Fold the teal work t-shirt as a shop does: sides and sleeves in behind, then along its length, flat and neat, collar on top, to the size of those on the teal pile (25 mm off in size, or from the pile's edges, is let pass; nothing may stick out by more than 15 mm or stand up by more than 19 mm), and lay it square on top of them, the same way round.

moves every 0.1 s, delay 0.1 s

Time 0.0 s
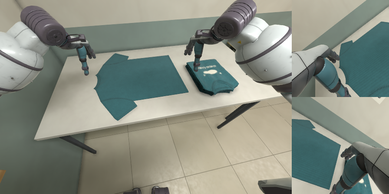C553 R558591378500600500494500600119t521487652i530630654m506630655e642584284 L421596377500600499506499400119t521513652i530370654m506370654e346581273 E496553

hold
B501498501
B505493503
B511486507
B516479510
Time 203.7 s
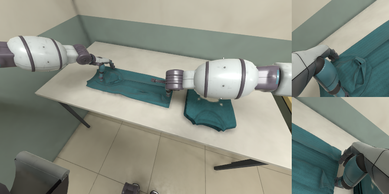C553 R534642366504600506546493589050t521523653i529593655m506593654e619550293 L423644413500600500463500407119t522518649i530365651m506364651e346542309 E517553

R489502499505513497500 L494491502501501500500t500497501i500501500m500501500
R491503499504513497500 L491492504501501500500t500501500i500501501m500502501
R492503499504513498500 L488492505501501499500t500498502i500504503m500505503
R492503499503512498500 L485492505501501499500t500497502
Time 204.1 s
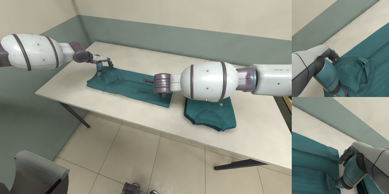C553 R531642366509599512562485577050t521523653i529593655m506593654e611555299 L420641415501600502461502408119t522517650i530366652m506366653e344542306 E517553

R492503499503511497500e477500515 L484493505501501500500t500495502i500506502m500505501
R493504499503510497500e474490517 L482494506501501500500t500497501m500501500
R494503500502510497500e474487517 L480495507501501499500t500494502i500503501m500502500
R495504499501509498500e477491514 L480496507501501499500t500499500i500498499m500503500
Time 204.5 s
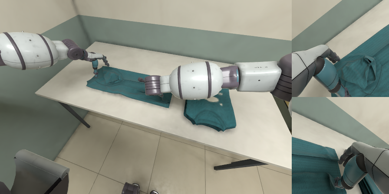C553 R528644366514598514573480565050t521523653i529593655m506593654e601553306 L412638418502600504460504409118t522512652i529377655m506370654e342542304 E517553

R495503499501508498500e480496511 L481497507501501500500t500501499m500502500
R496503500501507497500e483501509 L482496507501502500500t500496501i500502500m500505500
R497503500501506497500e486505507 L482497506t499497501i500497499
R497504499501505498500 L483499506501501499500t499495501i501494498m500501500
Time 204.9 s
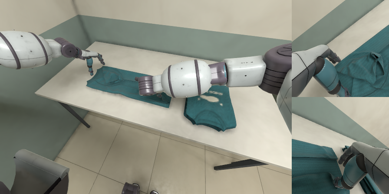C553 R526645366519597514579476557050t521523653i529593655m506593654e594553309 L404636421502600504458505410110t522508653i529381657m506375654e341542301 E517553

R498502500501505498500 L484498506502501499500t500493502i501495499m500500501
R499503499500504499500 L486500504t500500499i500495499m500501501
R499503499500503499500 L490500504t500501499i500494498
R500507500 L495500502t500498500i500498500m500503500
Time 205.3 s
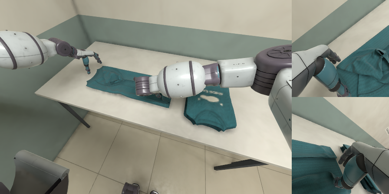C553 R526646365522597514582474551050t521523653i529593655m506593654e591555311 L398636423503600506457507410108t522505654i530377656m506376655e340542300 E517553

R500511501 Lt500491502i500503501m500504500
R500512500 L500500500t500502500i500499499m500500499
R500510500 Li500500499
R500509500 L500500500500501500500i500499499m500498500
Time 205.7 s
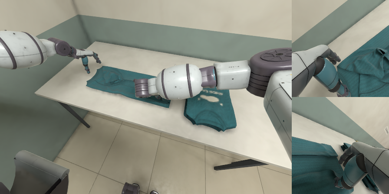C553 R526651365522597514582474551050t521523653i529593655m506593654e589558311 L397636423503600506457507410106t521505654i530380656m506378654e340542300 E517553

R500508500 Li500498498
R500506500 Li500498499
R500503500 Li500498499
R501501500 Li500498499
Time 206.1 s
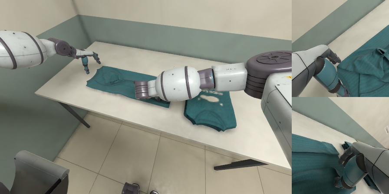C553 R526654365522597514582474551050t521523653i529593655m506593654e589559311 L398636423503600506456507410106t521507653i529384657m506377655e340542300 E517553

R503500500 Li500492497
R505500501 Li500498499
R506500502 Li501492497
R506499502 Li500498499
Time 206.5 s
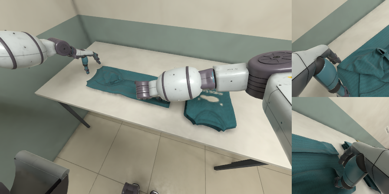C553 R527654366522597514582474551050t521523653i529593655m506593654e590559310 L398636423503600506456507410105t521507653i529386658m506377655e340542300 E517553

R507499502 Li501491497
R506498501 Li500498499
R506497501 Li500491497
R505496502 Li500498499
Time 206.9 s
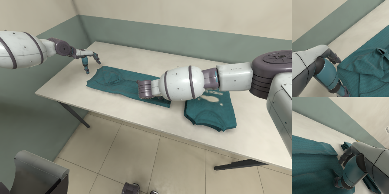C553 R530653366522597514582474551050t521523653i529593655m506593654e592558309 L397636423503600506456507410105t521507653i529386658m506377655e340542300 E517553

R505496502 Li500491497
R506496502 Li500498499
R507496502 Li501491497
R507497502 Li500498499
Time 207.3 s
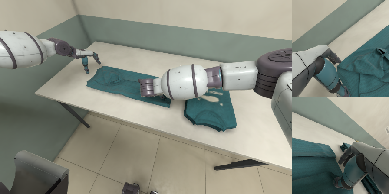C553 R533651367522597514582474551050t521523653i529593655m506593654e595556309 L398636423503600506456507410105t521507653i529386658m506377655e340542300 E517553

R507498502 Li501491497
R507498503e503493499 Li500498499
R507498504500499500500e502488500 Li500491497
R508499505e501485501 Li500498499
